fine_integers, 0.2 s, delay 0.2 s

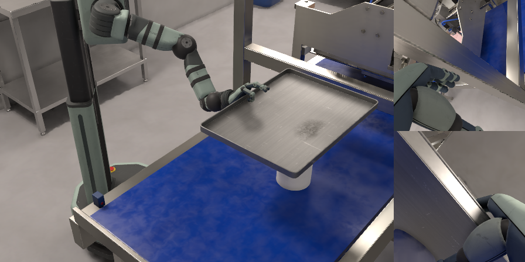R 591 -562 238, 70 -70 -14, 10 -9 99, 81, tips 12 -10 103, 20 88 105, 5 89 106, -9 34 61. L 473 -6 512, 0 0 -100, -100 0 0, 81, tips 13 10 103, 18 -89 104, 3 -89 105, -11 -90 102. Camera 357 -1906 1096, 1 81 -58, 100 -4 -3
59135,-56163,23793,16068,6704,5809,8060,1230,-954,10324,1955,8798,10460,508,8851,10562,-863,3408,6090,47301,-612,51216,-22222,22207,40,8060,1260,1028,10332,1776,-8899,10427,335,-8948,10526,-1057,-9014,10208

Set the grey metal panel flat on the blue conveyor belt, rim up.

59165,-56193,23676,16078,6699,5817,8060,1244,-960,10335,1979,8903,10473,532,8918,10551,-846,3458,5188,47354,-667,51194,-22228,22207,23,8060,1260,1028,10332,1776,-8899,10427,335,-8947,10526,-1057,-9014,10208
